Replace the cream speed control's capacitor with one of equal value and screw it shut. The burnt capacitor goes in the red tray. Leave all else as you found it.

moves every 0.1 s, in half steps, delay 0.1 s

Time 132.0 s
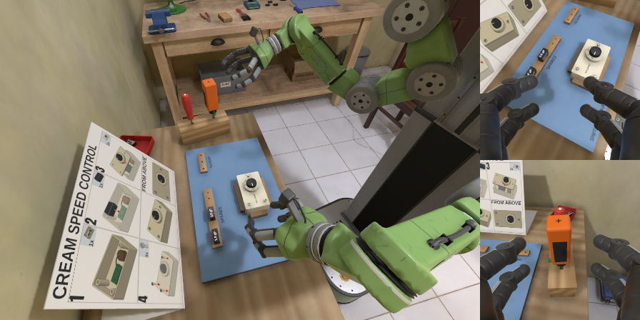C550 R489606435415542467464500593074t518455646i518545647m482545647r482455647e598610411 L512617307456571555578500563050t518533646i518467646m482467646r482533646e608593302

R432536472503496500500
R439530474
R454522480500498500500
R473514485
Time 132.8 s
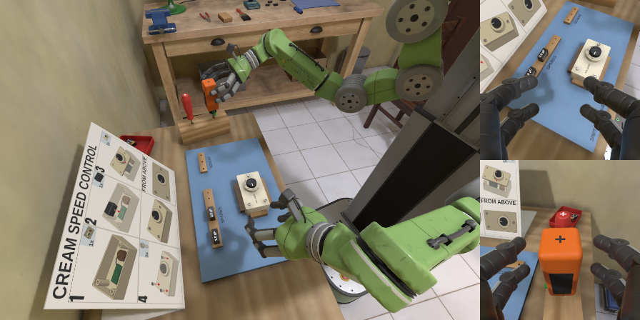C550 R473614428417543465461499592074t518455646i518545647m482545647r482455647e589611415 L512617307456571555578500563050t518533646i518467646m482467646r482533646e608593302

Rt500503500i500498500m500498500r500503500 Lt500503500i500497500m500497500r500503500
Rt500505500i500495500m500495500r500505500 Lt500509500i500491500m500491500r500509500
Rt500505500 Lt500512500i500488500m500488500r500512500
Rt500505500i500495500m500495500r500505500
Rt500505500i500495500m500495500r500505500
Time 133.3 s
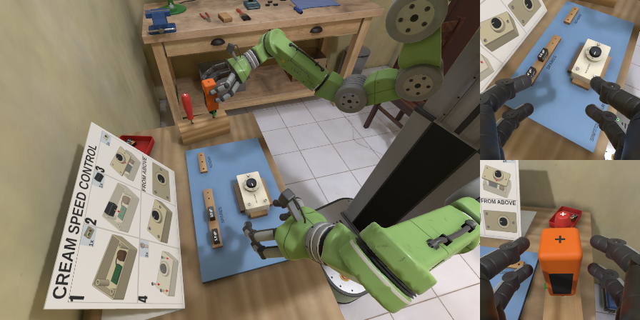C550 R473614428417543465461499592065t518460646i518541647m482541647r482459647e589611415 L512617307456571555578500563068t518543646i518458646m482458646r482541646e608593302

Rt500505500i500495500m500495500r500505500
Rt500505500i500495500m500495500r500505500
Rt500505500i500495500m500495500r500505500
Rt500505500i500495500m500495500r500505500
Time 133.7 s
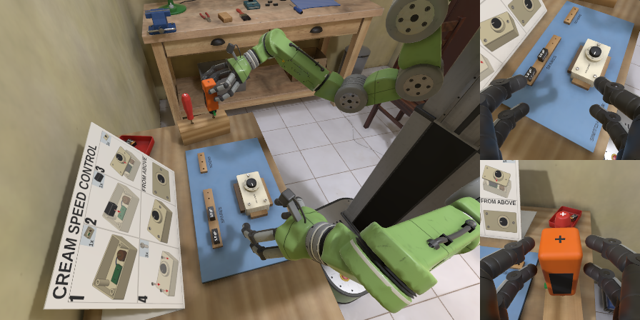C550 R473614428417543465461499592054t518466646i518536647m482536647r482464647e589611415 L512617307456571555578500563074t518545646i518455646m482455646r482545646e608593302

Rt500505500i500495500m500495500r500505500
Rt500505500i500494500m500495500r500505500
Rt500505500i500494500m500494500r500506500
Rt500505500i500494500m500494500r500506500
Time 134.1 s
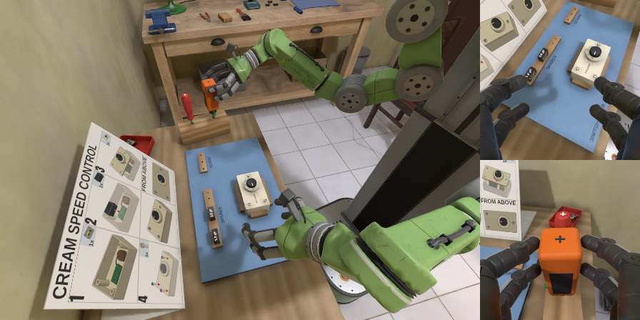C550 R473614428417543465461499592042t518472647i518530647m482530647r482470647e589611415 L512617307456571555578500563074t518545646i518455646m482455646r482545646e608593302

Rt500505500i500499500m500498500r500506500
Rt500501500i500498500r500501500
Rt500514495i500478492m500478492r500521493
R502494499t500528488i500458480m500458480r500539481
R502484499t500537480i500448468m500448468r500550469
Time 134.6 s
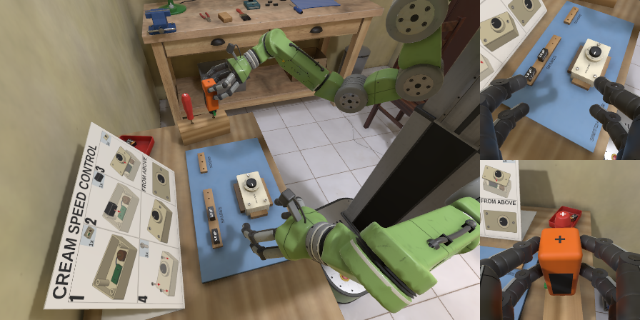C550 R473614428417543465461499592036t518475646i518527647m482527646r482475647e589611415 L512617307456571555578500563074t518545646i518455646m482455646r482545646e608593302

R502468499i500449469m500449469
R504444499m500450470
R504424499
R503416498
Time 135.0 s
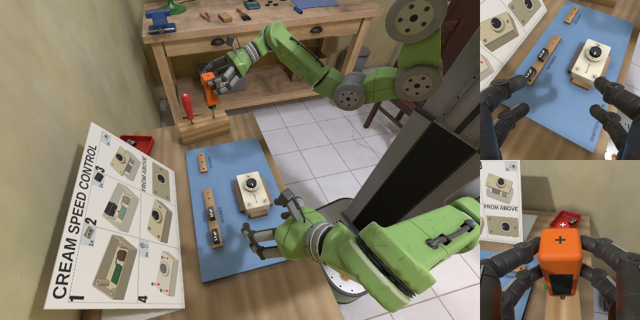C550 R472606428417543465461499592035t518476646i518527646m482527646r482476646e588610415 L512617307456571555578500563074t518545646i518455646m482455646r482545646e608593302

R505418493501498502500
R512436473500490500500
R520458448500480500500
R526478426500470500500
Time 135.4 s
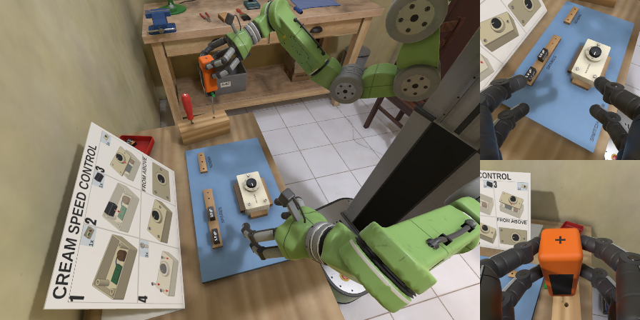C550 R473593426418543463458499591035t518476646i518527646m482527646r482476646e584604417 L512617307456571555578500563074t518545646i518455646m482455646r482545646e608593302

R530492412498464501500
R533498406498462501500
R534498404499460498500 L501498502501502502500
R534498404499460498500 L496496514509510505500
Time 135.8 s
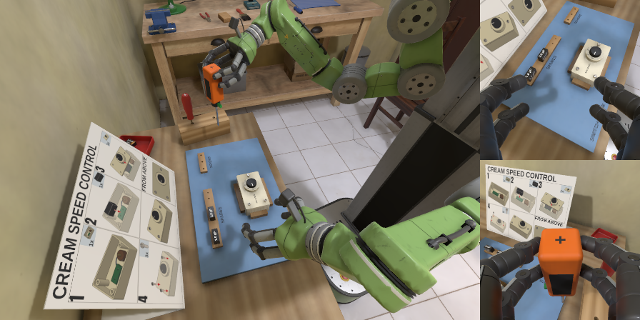C550 R479590408428543445438499579035t518476646i518527646m482527646r482476646e585603415 L512617307456571555578500563074t518545646i518455646m482455646r482545646e608593302

R533498406498460501500 L490494526516518508500
R533502406498460501500 L486494531520522510500
R533500406499460498500 L486492534521524511500
R533498406499460498500 L488490533523524513500
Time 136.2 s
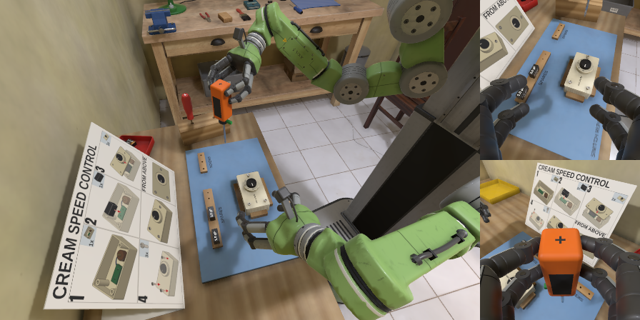C550 R487591385450543425417500555035t518476646i518527646m482527646r482476646e584602413 L509615313460561568586498552074t518545646i518455646m482455646r482545646e605592301

R533498406500460500500 L488490533521522511500
R533500406500462500500 L486490534521522511500
R531498404497462500500 L486492534521524511500
R531498404497460500500 L486492534521524511500
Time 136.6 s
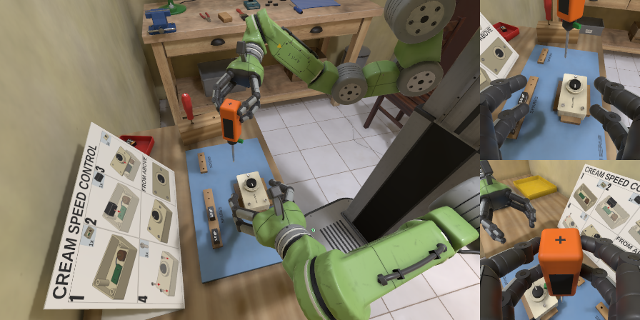C550 R494591364472543414405500531034t518476646i518527646m482527646r482476646e580600410 L506613321469546583593498536074t518545646i518455646m482455646r482545646e598591298

R531500410499462498500 L486492531521520511500
R522500444500476500500 L492494519513512507500
R511498479
hold
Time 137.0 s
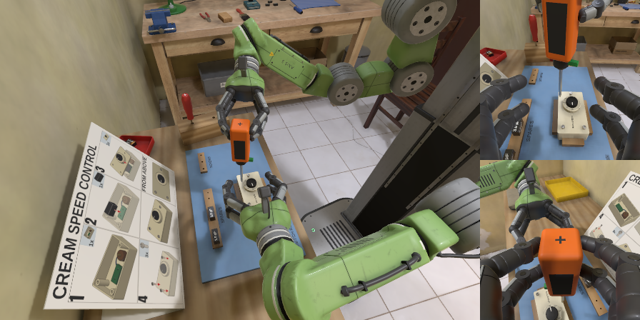C550 R498591349491543410400501510034t518476646i518527646m482527646r482476646e574598407 L503612326478534591597500524074t518545646i518455646m482455646r482545646e590589297

hold
hold
hold
hold
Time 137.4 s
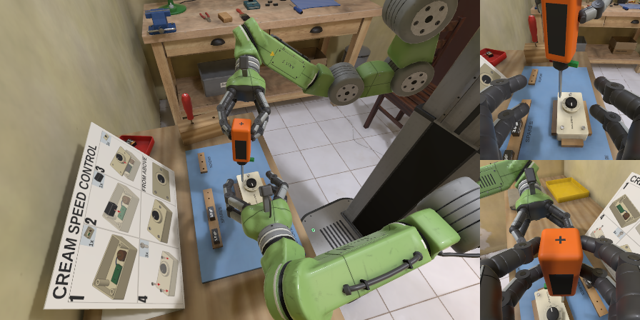C550 R499591349491542410400501510034t518476646i518527646m482527646r482476646e574598407 L504612326478534591597500524074t518545646i518455646m482455646r482545646e590589297

R502498499
R503498500
hold
hold
hold
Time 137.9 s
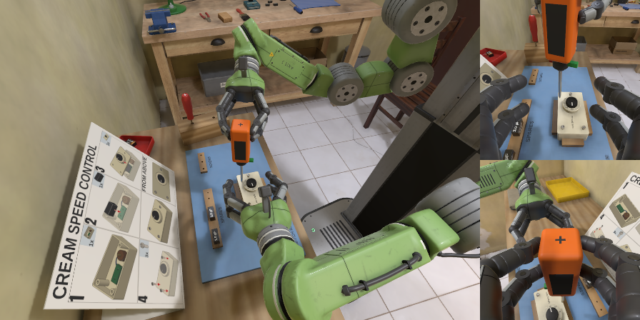C550 R499591349492542410400501510034t518476646i518527646m482527646r482476646e574598407 L504612326478534591597500524074t518545646i518455646m482455646r482545646e590589297

L497510528
L491520553
L489522560
L488518553500498500500
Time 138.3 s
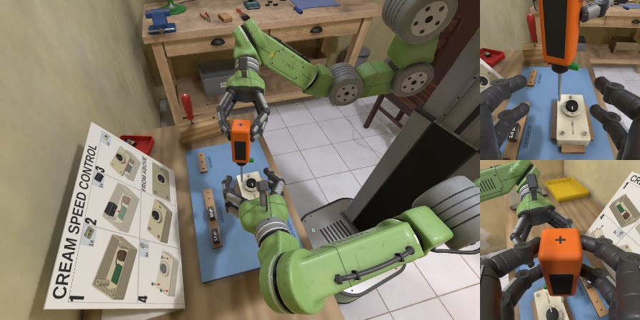C550 R499591349492542410400501510034t518476646i518527646m482527646r482476646e574598407 L502614332478534591597500524074t518545646i518455646m482455646r482545646e590591299

L485512542
L482508529
L481502515
L481500505
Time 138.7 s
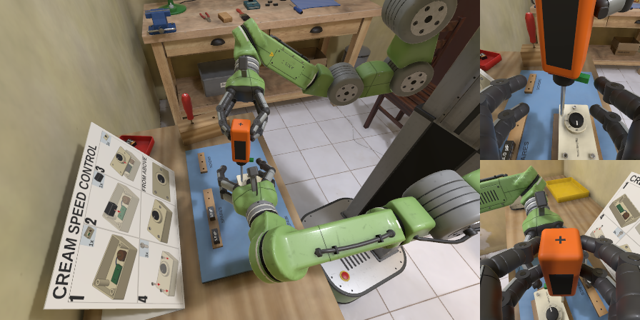C550 R499591349492542410400501510034t518476646i518527646m482527646r482476646e574598407 L499617341477534591597500524074t518545646i518455646m482455646r482545646e588592303

L484498502
L487498503
R504498499499500498500 Lt500497500
L504498499
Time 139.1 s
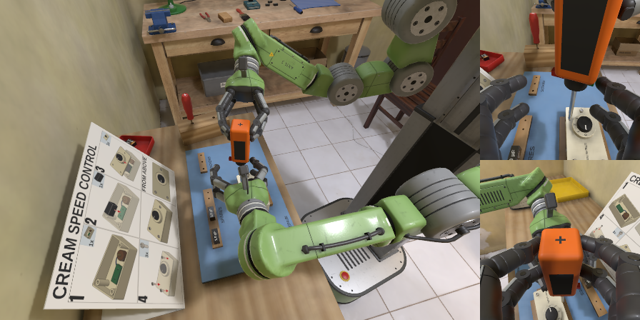C550 R498591349491542410400500510034t518476646i518527646m482527646r482476646e574598407 L495618342477534591597500524076t518547646i518455646m482455646r482545646e584590303

Re494508499 L523496494e502500499
L540494486e532508498
L543486458e530508487
L537476433
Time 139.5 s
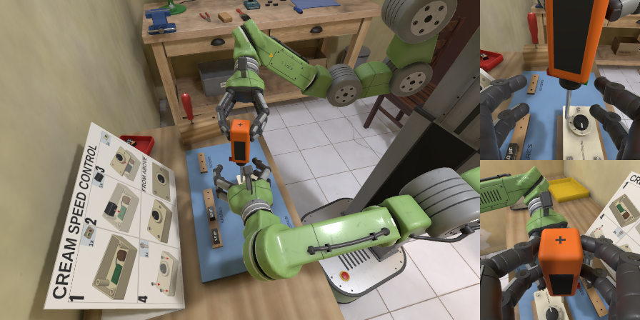C550 R498592349492542410400501510034t518476646i518527646m482527646r482476646e574599407 L498617341477534591597500524074t518545646i518455646m482455646r482545646e587591303

L528478425496496498500
R503496495 L525488432489490493500
R511496479 L524494446483484491500
R520496461500498500500 L521498456479478489500
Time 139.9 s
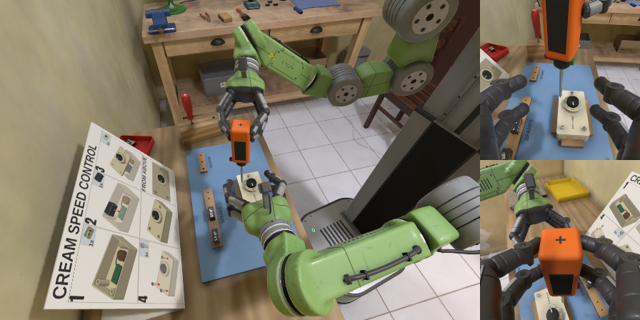C550 R499591349492542410400501510034t518476646i518527646m482527646r482476646e574598407 L504614327474538589596499529074t518545646i518455646m482455646r482545646e593591298

R524498456498496501500 L520500461476476489500
R522502457500496503500 L520502461476476489500
R515512468 L520504461479476489500
R510522480500498500500 L519506460477476487500
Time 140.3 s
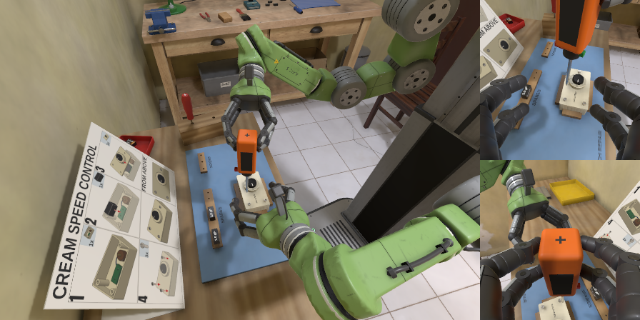C550 R502592341493542409400501508034t518476646i518527646m482527646r482476646e576600404 L507614318464552577590498543074t518545646i518455646m482455646r482545646e601591300

R507528492 L518504461476476489500
R504530499 L518502465477476490500
R502518503 L512502480485484494500
R502506503 L505500493
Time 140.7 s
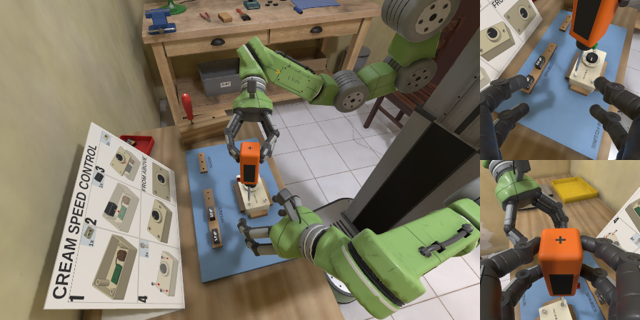C550 R503598337494542409400501507034t518476646i518527646m482527646r482476646e577602404 L511616308456569558579499561074t518545646i518455646m482455646r482545646e607592302

hold
R502498499
hold
hold
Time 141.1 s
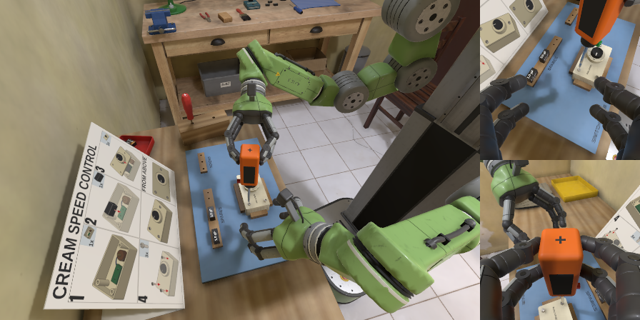C550 R503599337494542409400501507034t518476646i518527646m482527646r482476646e578603404 L511617307455571555578500563074t518545646i518455646m482455646r482545646e608592302

R504494502 L505496503
R505494503
hold
hold
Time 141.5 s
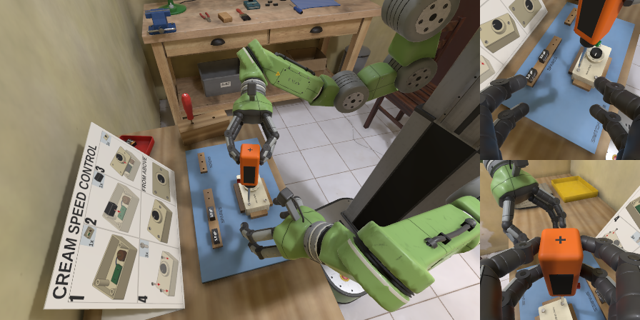C550 R504598337494542409400501507034t518476646i518527646m482527646r482476646e578602404 L511616307455571555578500563074t518545646i518455646m482455646r482545646e608592302

hold
R503508498
R503516498
R504518499
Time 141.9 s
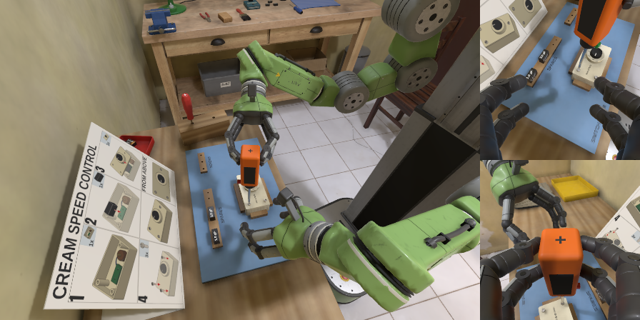C550 R504599337494542409400501507034t518476646i518527646m482527646r482476646e578603404 L511616307456571555578500563074t518545646i518455646m482455646r482545646e608592302

R504514502
R504516502
R501520502
R500520500
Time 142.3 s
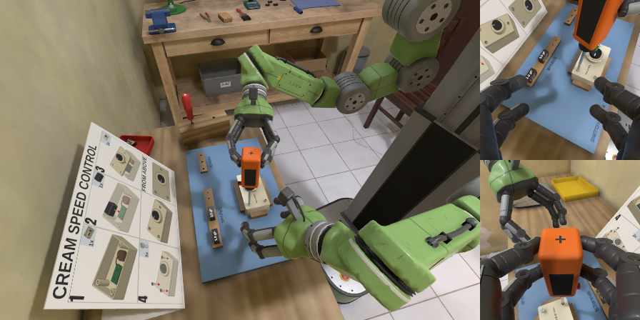C550 R504601337494541409400500507034t518476646i518527646m482527646r482476646e579604404 L512616308455571555578500563074t518545646i518455646m482455646r482545646e608592302

hold
R500520500
R500520500
hold
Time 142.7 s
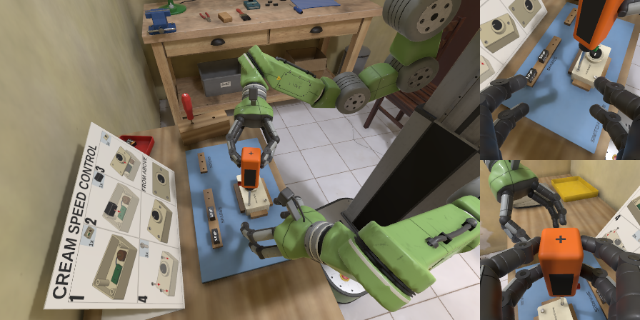C550 R504601337494541409400500506034t518476645i518527646m482527646r482476646e579604404 L512616307455571555578500563074t518545646i518455646m482455646r482545646e608592302

hold
hold
hold
R500520500
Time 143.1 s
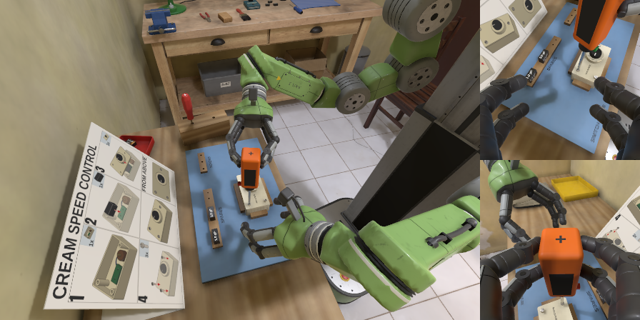C550 R504602337494541409400500507034t518476645i518527646m482527646r482476646e579604404 L512616307455571555578500563074t518545646i518455646m482455646r482545646e608592302

hold
R503520500
hold
hold
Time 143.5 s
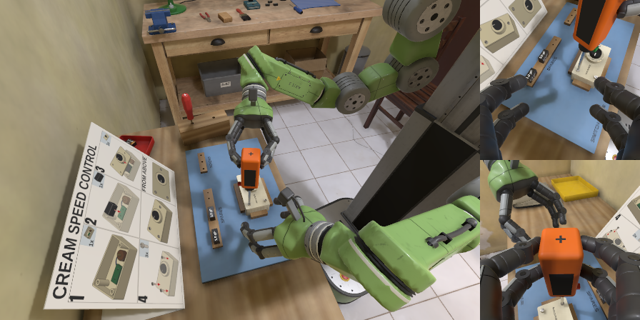C550 R504602337494541409400500507034t518476645i518527646m482527646r482476646e579604404 L512616307455571555578500563074t518545646i518455646m482455646r482545646e608592302

R500520500
hold
hold
R501520502
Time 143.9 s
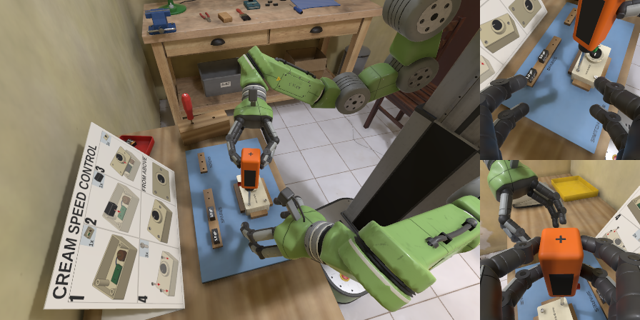C550 R504602337494541409400500506034t518476645i518527646m482527646r482476646e579604404 L512616307455571555578500563074t518545646i518455646m482455646r482545646e608592302

hold
hold
hold
hold
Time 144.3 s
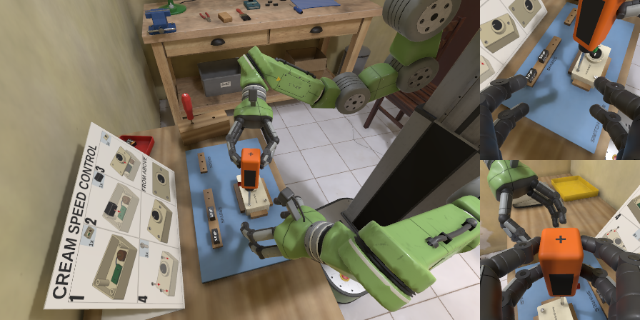C550 R504602337494541409400500506034t518476645i518527646m482527646r482476646e579604404 L512616307455571555578500563074t518545646i518455646m482455646r482545646e608592302

R502520499
hold
hold
R501518502
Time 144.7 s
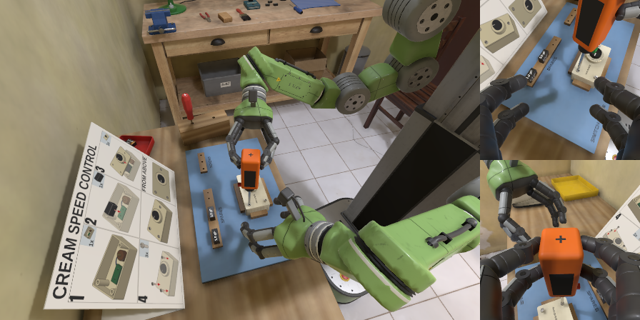C550 R504602337494541409400500506034t518476645i518527646m482527646r482476646e579604404 L512616307455571555578500563074t518545646i518455646m482455646r482545646e608592302

hold
hold
Rt500534483r500547472
Rm500448468r500545473
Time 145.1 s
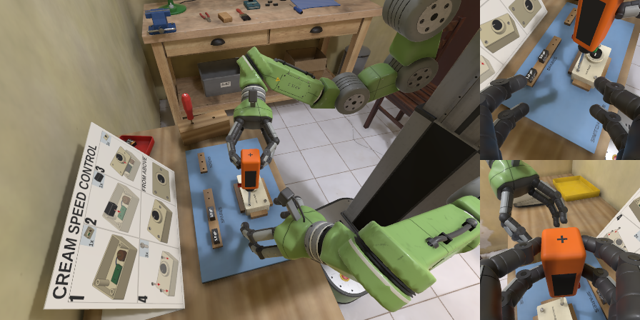C550 R504602337495541409400499505034t518477645i518528647m482528647r482478644e578604404 L512616307455571555578500563074t518545646i518455646m482455646r482545646e608592302

hold
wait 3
R501510502502494496500
R498502501502484496500
R496498501503480498500
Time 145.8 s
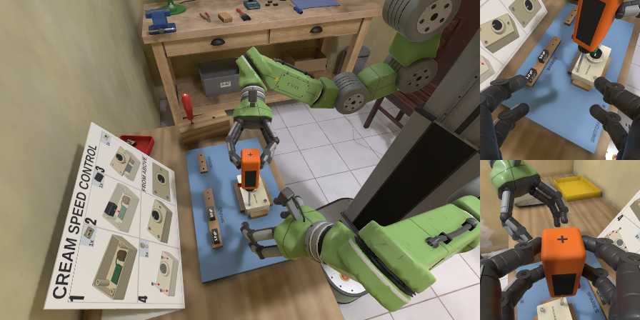C550 R504602337498541409400499502034t518477645i518528647m482528647r482478644e577604404 L512616307455571555578500563074t518545646i518455646m482455646r482545646e608592302

R498494501502480499500i500447467r500545474
R503488500500486500500m500447467 L504498502
R504482502
R504484502500500500500
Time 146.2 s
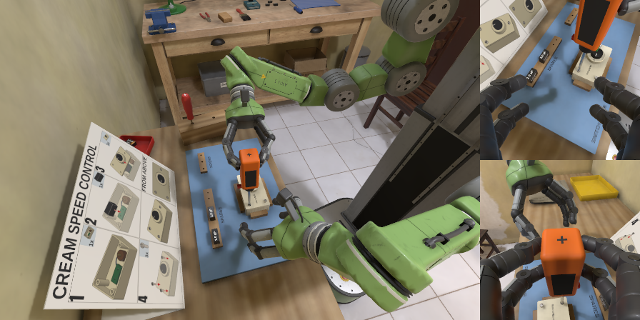C550 R503602337510542410401500489034t518477645i518528647m482528647r482477645e570600403 L511616307456571555578500563074t518545646i518455646m482455646r482545646e608592302

hold
R503496500
hold
hold
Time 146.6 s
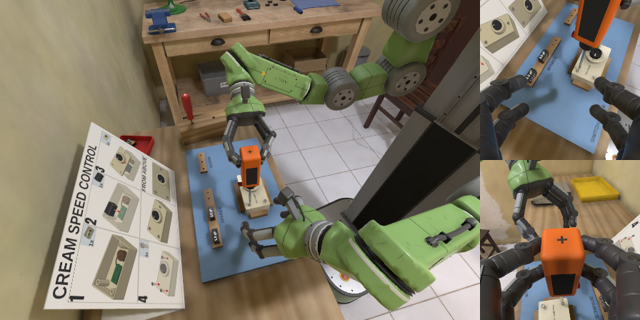C550 R504600337510542410401500489034t518477645i518528647m482528647r482477645e570599403 L511616308455571555578500563074t518545646i518455646m482455646r482545646e608592302

hold
R525486506500504500500
R547478511500508503500
R560486514500510503500e563522509 Le497498500
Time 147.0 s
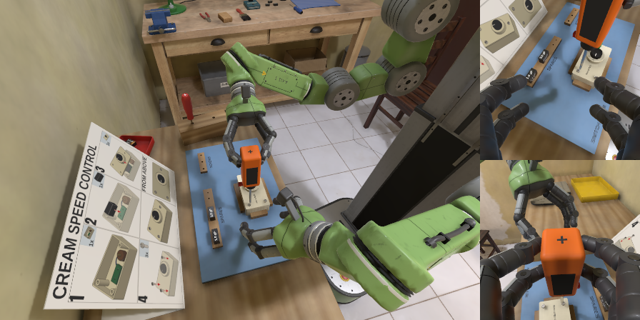C550 R505599337509542410401501490034t518477645i518528647m482528647r482477645e571599403 L511616308456571555578500563074t518545646i518455646m482455646r482545646e608592302

R561500513498510501500 L506498501500500500500
R540504509498506501500
R515502503 L500498500
hold
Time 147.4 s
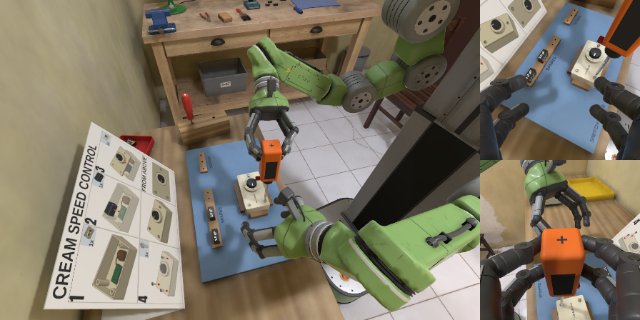C550 R516598340502541409400499497034t518477645i518528647m482528647r482477645e584604405 L512616308456571555578500563074t518545646i518455646m482455646r482545646e608592302

R500500500
hold
hold
R507498502
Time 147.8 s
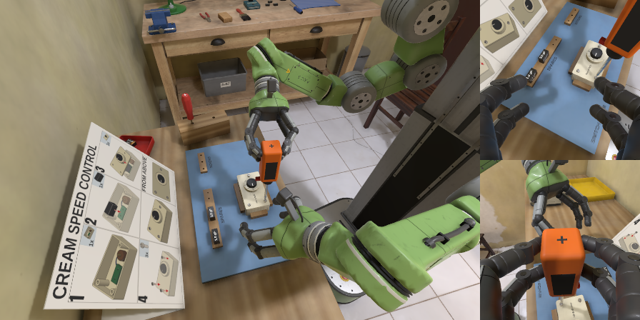C550 R515599340503541409400499497034t518477645i518528647m482528647r482477645e584604405 L511616308456571555578500563074t518545646i518455646m482455646r482545646e608591302

hold
hold
Rt501533484m500447466
R501498502
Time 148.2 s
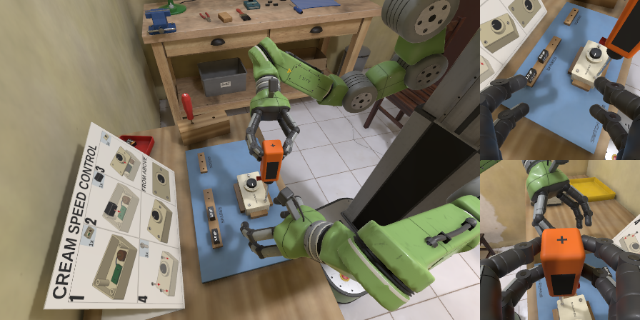C550 R516599340502541409400499497034t518477645i518528647m482528647r482477645e585604405 L511616308456571555578500563074t518545646i518455646m482455646r482545646e608591302

hold
R504502502
R503512500500502500500
R502518499
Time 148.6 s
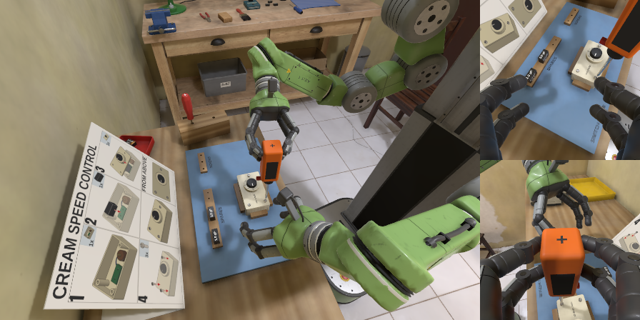C550 R516599340503541409400499497035t519477645i518527647m482527646r482477645e585604405 L511616308456571555578500563074t518545646i518455646m482455646r482545646e608591302

R502516499
R503514500
R502518503
R501520502
